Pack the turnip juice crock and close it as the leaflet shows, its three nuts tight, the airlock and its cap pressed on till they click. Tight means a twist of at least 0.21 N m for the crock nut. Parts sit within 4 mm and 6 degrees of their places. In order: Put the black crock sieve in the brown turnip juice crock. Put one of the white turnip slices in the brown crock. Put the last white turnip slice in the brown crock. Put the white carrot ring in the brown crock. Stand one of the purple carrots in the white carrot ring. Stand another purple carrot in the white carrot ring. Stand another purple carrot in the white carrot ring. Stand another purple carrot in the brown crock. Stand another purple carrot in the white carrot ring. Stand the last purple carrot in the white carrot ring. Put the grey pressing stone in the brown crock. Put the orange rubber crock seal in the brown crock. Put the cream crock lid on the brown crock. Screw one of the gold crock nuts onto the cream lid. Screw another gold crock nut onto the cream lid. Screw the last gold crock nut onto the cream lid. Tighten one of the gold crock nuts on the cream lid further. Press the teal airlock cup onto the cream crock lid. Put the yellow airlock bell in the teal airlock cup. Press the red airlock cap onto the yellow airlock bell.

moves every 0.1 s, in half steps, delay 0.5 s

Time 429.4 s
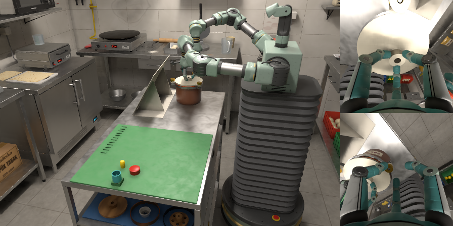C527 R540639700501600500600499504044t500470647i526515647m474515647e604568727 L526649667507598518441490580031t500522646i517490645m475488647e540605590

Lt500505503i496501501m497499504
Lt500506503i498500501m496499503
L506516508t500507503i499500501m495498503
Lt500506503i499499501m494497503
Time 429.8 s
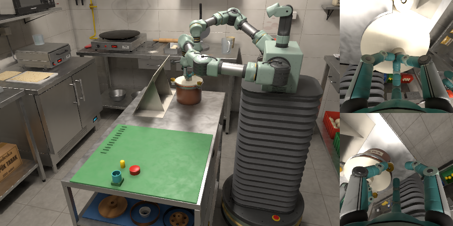C527 R540638699500600501600500504044t500470647i526515647m474515647e604568727 L526648666507598518441490580002t500508640i512495641m495497638e540605589

R503498503 L508518506t500505503i500499501m494497503 B500500501
R506498505500502500500 L510518510498502499500 B500500504
R511498512500504500500 L513520516498504499500t500501501i498501500m499499501 B500500508
R518498520500506500500 L515520523498506499500t500498500i495503499m502501500 B500500512
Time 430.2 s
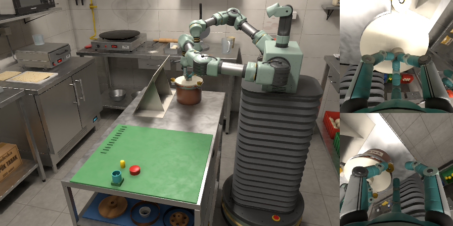C527 R540638699501600501600499504044t500470647i526515647m474515647e604568727 L526648666507598518442489581008t500511642i514493644m492495642e540604590

R522498526500506500500 L517520530498508499500t500496499i494503498m504502499 B500500515
R527498533500508500500 L520520535498508499500t500496499i494503498m505502499 B500500518
R532498534500510500500e530508527 L524520540498510499500i496502499m503501500 B500501520
R535498539500510500500 L526520544498510499500t500499501i497501500 B500501522
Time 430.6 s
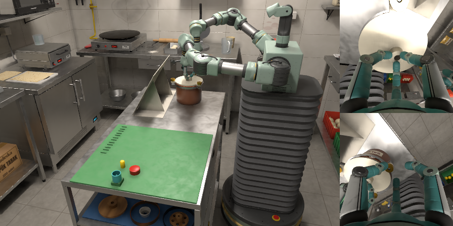C527 R540638700500600500600500504044t500470647i526515647m474515647e604568727 L527647667507598518441489580020t500518645i517490645m485492644e541604590

R536498538500512500500 L527520546498512499500t500501501i499500500m499499501 B500500523
R537498540500510500500 L527520546498510499500t500503502i500500501m497498502 B500500523
R535498542500512500500 L526520544498510499500i502499501 B500500522
R534500538501510498500 L523520542497510497500t500503502m497498502 B500500520
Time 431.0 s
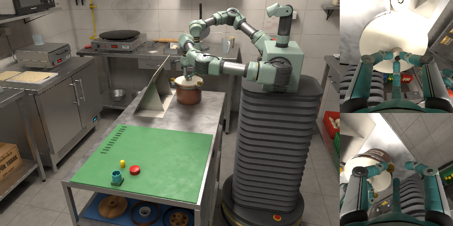C527 R539638699500600500600500505044t500470647i526515647m474515647e603568728 L526647667507598519441489580015t500516644i514492644m487493643e543604590

R529498531501510498500 L521520538497510497500i501499501 B500500518
R527498527501508498500 L519520534498510499500 B500500515
R521498522500506500500 L517520527t500498499i498501499m503501500 B500500512
R516498516500504500500 L515520520t500496499i497502499m505502500 B500500508
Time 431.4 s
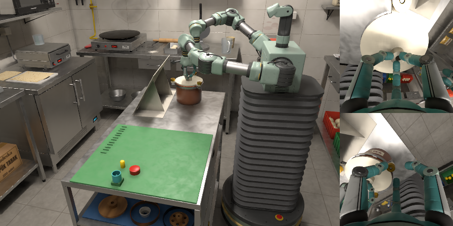C527 R539638699500600500600500505044t500470647i526515647m474515647e601569730 L526647666507598519441489580015t500516644i514492644m487493644e547603591

R510498510 L510518513497504500500i496503498m506502499
L509518508t500494498i495503498m507503499
Lt500496499i496502499m504502500
Lt500497499i499501500m502501501
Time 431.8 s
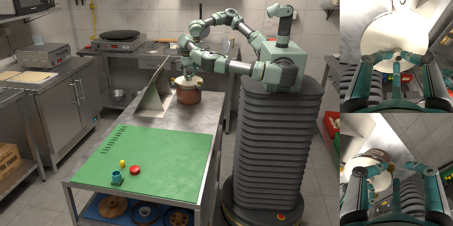C527 R539639699501600501600499505044t500470647i526515647m474515647e600569732 L526647666508598519441490580022t500520646i516491646m483491645e551602592

Lt500499500i500500501m499499502
Lt500500501i501499501m497497503
Lt500501501i501499501m496496503
Lt500501501m496495503
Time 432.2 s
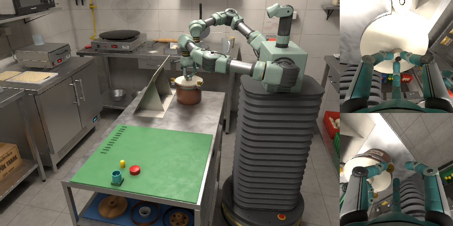C527 R540638699501600501600499505044t500470647i526515647m474515647e601569733 L526648666508598518441490580016t500518645i513493644m487493643e553601594

Lt500501501i499500501m496495503
Lt500501501i499500500m496495503
Lm496494503
Li498501500
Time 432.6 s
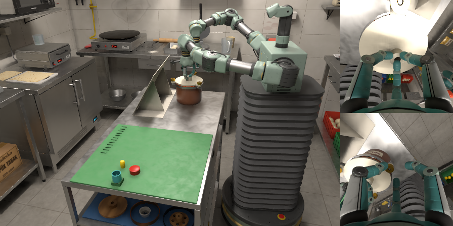C527 R540639700501600500600499504044t500470647i526515647m474515647e601569733 L526648667507598518441490580016t500518645i516491645m489496643e553602594

hold
L501498498500500500500t500497499i495503498m503499500
R500500497500504500500 Lt500496498i493504497m506501499
R499502494500508500500 Lt500495498
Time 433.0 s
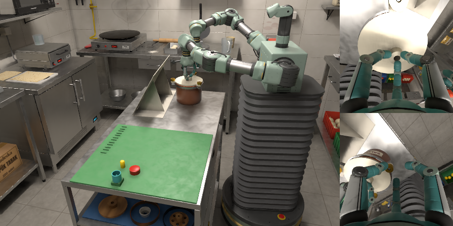C527 R540638700501600500600499504044t500470647i526515647m474515647e601569733 L527648667507598518442489581021t500520646i519489646m486496643e553602594

R499504486500518500500 Lt500503501i502499502m498498502
R501506477500526500500
R504496498500498500500 L505496497i503498502
L503498497
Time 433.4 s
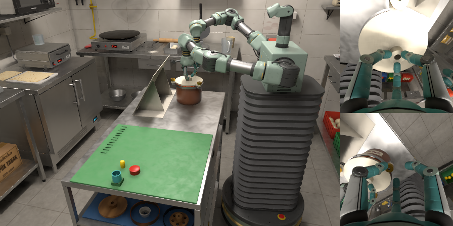C527 R540638700501600501600499504044t500470647i526515647m474515647e601569733 L527647667508598518442490581023t500520646i518490646m483492645e553601594

Lm499499501
L500500497i499500500
hold
Lt500497500i497502500m503502500
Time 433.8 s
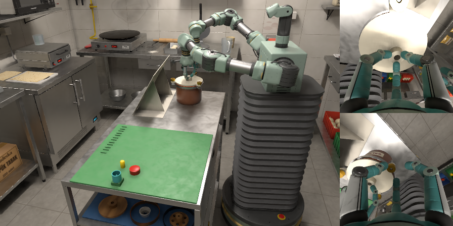C527 R539640698501600500600499494044t500470647i526515647m474515647e600569732 L527647667508598518442490581024t500520646i519490646m483491646e553601594

Lt500497499i496502498m504502498
Lt500490496i486508493m514508493
Lt500483491i477513486m523513486
Lt500482490i477513485m522513485
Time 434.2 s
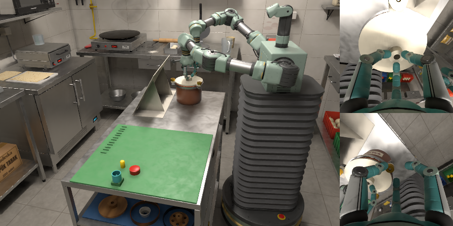C527 R540639699501600500600499501044t500470647i526515647m474515647e601569732 L527647667508598518442490581027t500521646i519489647m481489647e553601594

L506500499t500490495i485508491m513507492
L504502498t500494498i490505495m509504496
L504508495t500509505i507495505m492494506
L502514494t500508505i509494506m491493507
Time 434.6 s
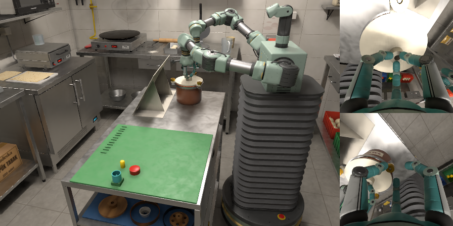C527 R540639699501600500600499501044t500470647i526515647m474515647e601569732 L526647667508598518442490580011t500514644i513493644m490494643e553601594

L501518496m491494505
L501524498t500504502i507496504
L500528500m497498501
hold
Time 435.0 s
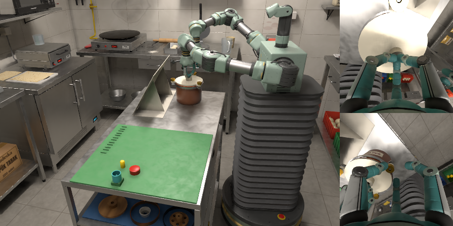C527 R540639699501600500600499501044t500470647i526515647m474515647e601569732 L526648667508598518442490581000t500508642i505498641m495498640e552601593

L502526501i505496503m499499501
Lt500496499i501499501m505502499
R500498500 Lt500492497i495502499m511505496
L504526501t500488494i490506495m516509492
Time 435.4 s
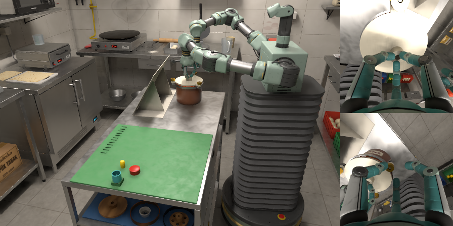C527 R540638699501600500600499501044t500470647i526515647m474515647e601569732 L526647666507598519442489581014t500517646i511494644m486492645e552601593

L506526499t500490495i491506495m514508493
Lt500495499i495503498m507504497
Lt500499501i498501500m503502499
Li499501501m502501500
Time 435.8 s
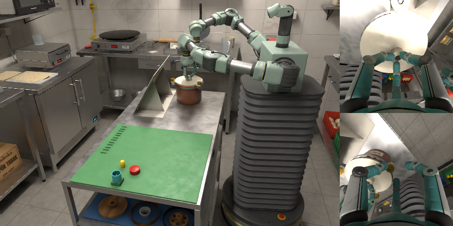C527 R540639699501600500600499501044t500470647i526515647m474515647e600569732 L526647666507598519442489580014t500516646i510494643m485492645e552601593

Lt500501502i501500502m501500501
Lt500502502i502499503m500499502
Lt500503502i503499503m499499502
Lt500504503i504499504m498499503
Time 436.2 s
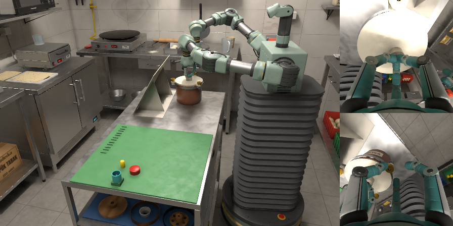C527 R540639699501600500600499501044t500470647i526515647m474515647e601569732 L527648667507598519442489581000t500507641i505497640m494497641e552602593

R500500497500502500500 Lt500504503i504498504m497498503
R499500494500506500500 L497524497i503499504m499498502
R498504490500514500500 Li504498503m499497501
R497506482500522500500 L501528496t500502502i504498503m498498501
R495510475502530501500
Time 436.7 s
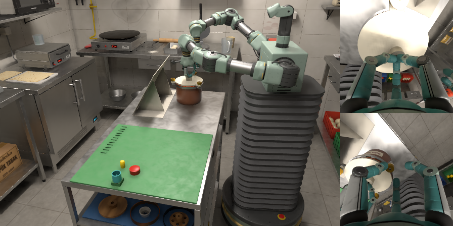C527 R540639699501600500600499501044t500470647i526515647m474515647e601569732 L527648667508598519442489581000t500509642i506496640m492496642e552602593

R493514471502538501500 Lt500500501i502500502m500500501
R493516471500540500500e479514493 L504528495t500498500i500501501m502500500
R493516474499540502500
R495518478499532502500 L504526498
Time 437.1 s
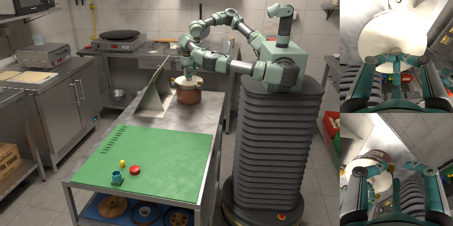C527 R540639699501600500600499498044t500470647i526515647m474515647e600569732 L526647667507598519442488581005t500512644i507495642m491495643e552602593

R497522485 Lt500500501i502500502m499499500
R500522490500510500500 L505526497t500501502m499499501
R499516494 Li503499503m499499501
hold
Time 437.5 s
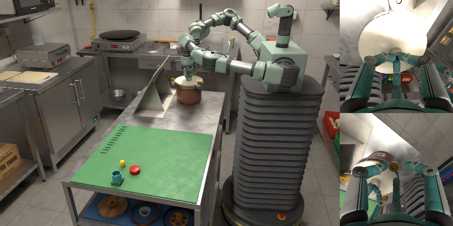C527 R539641695500600501598500479044t500470647i526515647m474515647e598569730 L526647667506598520442488580005t500513644i508495642m491496644e552602593

L504528495t500501502i504498503m499499501
Lt500502502i504497503m498498501
Lt500502502i505497504m497498502
Lt500502502i505496504m496498502
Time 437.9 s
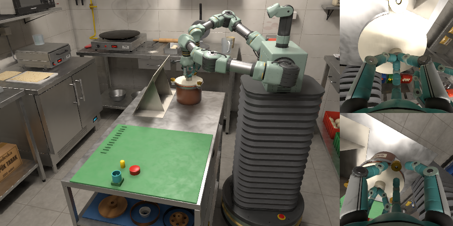C527 R538645692500600500594500466044t500470647i526515647m474515647e596572730 L526648667506598519442488580004t500511643i507496642m491495643e552602593

L502528494
L504528495t500501501i506496503m497497501
R497500500
hold
L507526498t500496499i502500502m502499500
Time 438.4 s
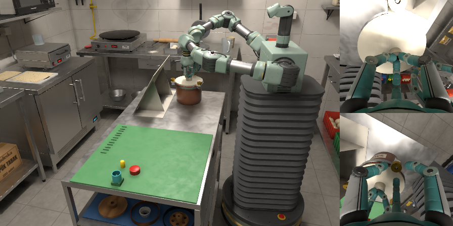C527 R538646692500600500594500465044t500470647i526515647m474515647e595572730 L526647667506598520442487580006t500514645i507496643m490495644e552602593

Lt500493498i497502500m506502498
Lt500491497i495503499m509504496
L510526498t500494498m507503497
R501498498t500502500i498499500m502499500 L509526495t500498500i500500501m502501499
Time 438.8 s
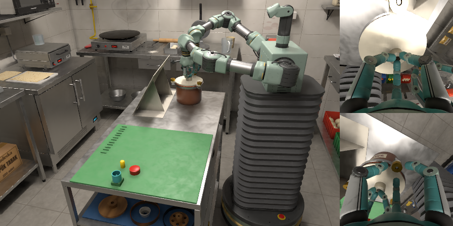C527 R538646692500600500594500465044t500470647i526515647m474515647e595572730 L526647667506598520442488580010t500516645i508495642m488495644e552602593

R501504498t500503499i495497498m504498498 L507526495t500502502i503499502m499499501
R503514500t500501500i499499500m501500500 Lt500503503i504498503m498498502
R503524500t500503499i495497498m504498499 Li504498503
R503526500t500500501i501500501m499501501 L501528498t500502502
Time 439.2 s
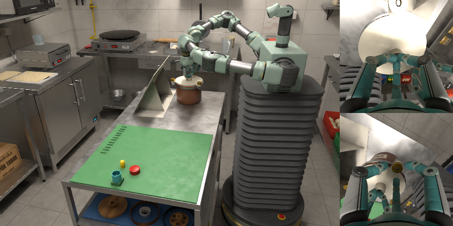C527 R538646692500600500594500465044t500470647i526515647m474515647e595572730 L526648667506598520442488580000t500510642i505497641m493497642e552602593

R501522498t500502499i497498499m503498499 Li503498503
R501516498t500499501i501501501m499500501 Lt500501502m499498501
R500512497t500508500i493496500m507496500 L505528494m499499501
R498510496t500510501i491495501m509495501
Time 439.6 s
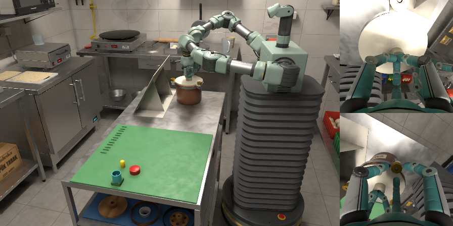C527 R538647692500600500594500465039t500472646i523513646m476514646e595573730 L526648667506598520442488580003t500511643i507496641m491496643e552602593

R497512497t500511500i491495500m510494500 Li504498503
R497518497t500508497i490494496m510494496 L504528495t500501501i505497503m498498501
R498524499501508498500t500520490i476486485m523486486 Lt500502502m497497502
R498526499501520498500t500526484i468481476m531482477 L501528496i505496504
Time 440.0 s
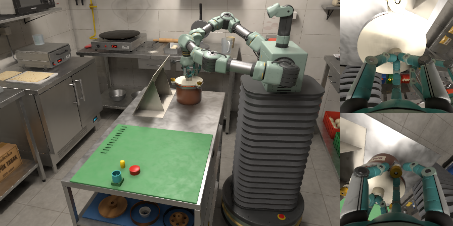C527 R538651692500600500594500465036t500474646i522513646m477513646e594574731 L526648667506598520442487580004t500513644i507496642m491495644e552602593

R498524499501538498500t500525486i468481476m531482478 Lt500500501i503497503m498498501
R500522500498554499500t500525485i467481475m531482476e493520505 L501530496
R500518500498566499500i467481474e496516505
R500518500498572499500e496516505 Lm500498501
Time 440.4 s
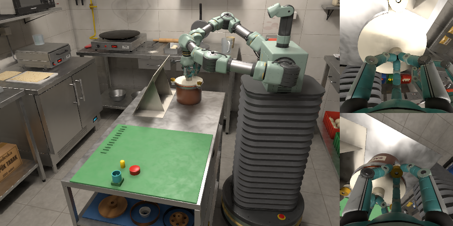C527 R538651692499600500593501465020t500483646i515509646m484509646e594575731 L526647667506598520442487580005t500513644i508496642m491496644e552602593

R500516500500576497500e495514503 L501528498t500498500i500499501m502499500
R500512500500578497500m528480480e496512502 Lt500497500i499500501m503500500
R499508502498578499500i467487475m526481482e499512504 Lt500498500m502500500
R499504502497576500500i467491478e499510504 Li501500502m500499500
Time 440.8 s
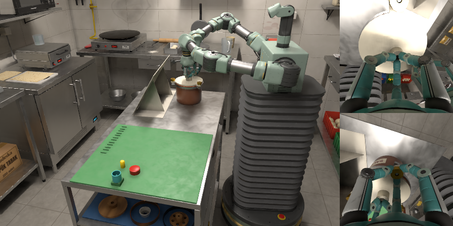C527 R538652692499600500584501446015t500486645i515507645m487509644e593575730 L526647667506598520442488580007t500514644i509496643m490496644e552602593

R502502501498576499500i467494480m524481486 Lt500502502i503499502m498498501
R504498501498576499500t500519487i470495481m521480488 Li504498502m497498501
R507486495500560500500t500511493i480503489m512483494 Li504499503
R511478493500538500500t500491503i498513502m494488502 Li503501503m499499501
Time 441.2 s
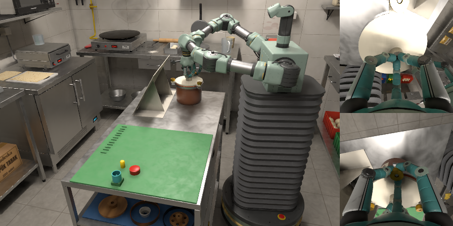C527 R538654692499600501556501417012t500488644i515497642m491510639e593577731 L526648667506598520442488580004t500512643i507495642m492496643e552602593

R514480496t500473511i521524511m472503509 Lt500498500i502501503m502501500
R506462499t500468511i524524508m465508512
R506460499i517520506m473508509 L504522501t500499500i505498504m502500500
R504454498i512514504 L506524502t500501500i507497505m502498500
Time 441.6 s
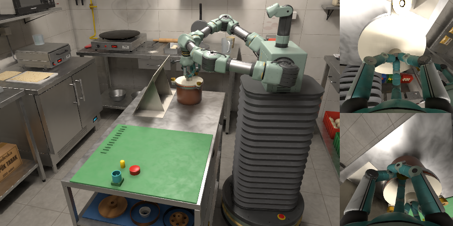C527 R537654692501600500517500402009t500503635i503481633m503514638e593578731 L526648667507598519442488581007t500514644i507493641m490494644e552601593

R504464498i507510503e504488495 L506524502t500502501i508496506m502498501
R501476498i501505501e500496497 L506524502m502498501
Rt500499500i499501500 L506518499
L506518499t500501500
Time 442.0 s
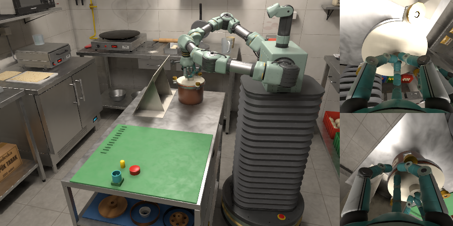C527 R538649692500600500506500400027t500477645i519504643m482512645e594575731 L526648666507598519442489580005t500513645i504497640m487495645e552602593

L506518499i501499500m501497500
L504520498i502499500
L504520498m500495501
L504522498t500501501i503498502m498494502
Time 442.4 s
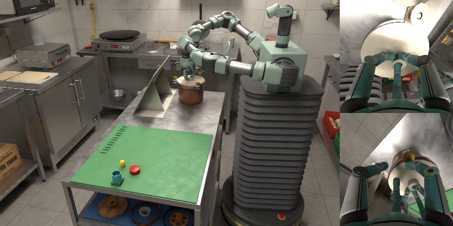C527 R538644692500600500506500400044t500471646i527516647m474515647e596573731 L526650667508598519441490580012t500515646i511494645m486496646e552603593

L504522498
Lm499493502
R501498498
Li504498502
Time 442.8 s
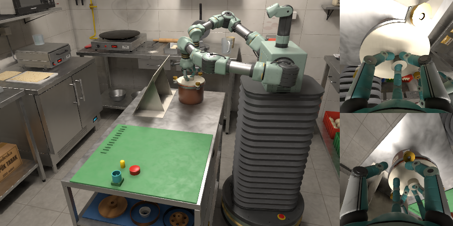C527 R538644692500600500506500400044t500470646i526515647m474515647e596573731 L526651667509598519441490580012t500516646i512493645m487498645e552604593

hold
hold
hold
hold
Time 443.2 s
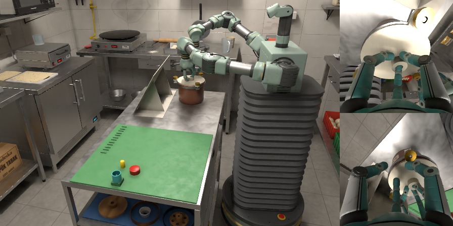C527 R538644692500600500506500400044t500470646i526515647m474515647e596573731 L526652667509598518440491579015t500517647i512493645m484498646e552604593

hold
hold
L504502498500502503500
L507504498499504504500
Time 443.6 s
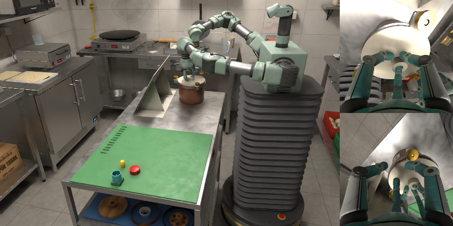C527 R538644692500600500506500400044t500470646i526515647m474515647e596573731 L526652667510598518440491579017t500517647i513493644m482497647e552604594

L501498498500500500500i502499502
Lm504496499
L501502496
hold
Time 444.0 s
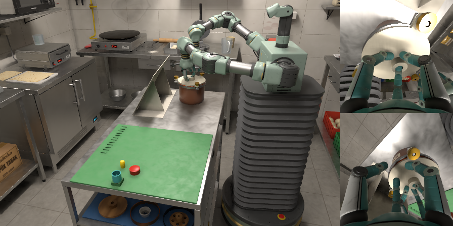C527 R538644692500600500506500400044t500470646i526515647m474515647e596573731 L526651667510598518440491579018t500517647i513492644m481496647e552604594

hold
hold
L503494497
L503480497
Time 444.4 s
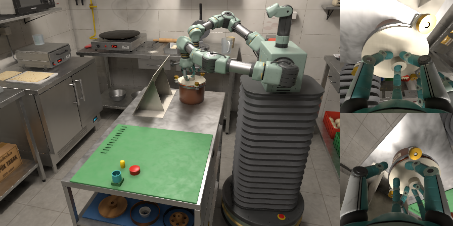C527 R538644692500600500506500400044t500470646i526515647m474515647e596573731 L526651667511598518439492579020t500517647i515491646m482493648e553603594

L503466497
L503460497
L502468494
Lm503500499
hold
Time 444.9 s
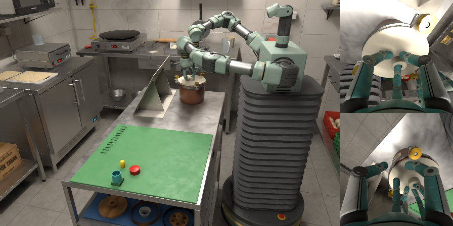C527 R538644692500600500506500400044t500470646i526515647m474515647e596573731 L526650667511598518439492579020t500517647i515491647m481493648e553603594

hold
hold
L498480477
L493466455502502501500t500504500i503498500m496498500
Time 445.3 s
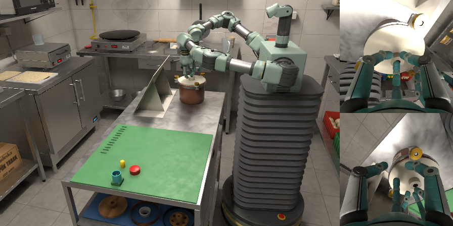C527 R538644692500600500506500400044t500470646i526515647m474515647e596573731 L526645667510598518440492579019t500517647i515491647m484491647e553599594

L485456430503514503500t500513500i511494500m489494500
L484460419506530502500t500520500i517490500m482490500
L484474419507548504500t500524500i522487500m478488500
L484488425511560506500t500526499i524486500m476487500
L486498429512568507500t500526500i524486500m476486500
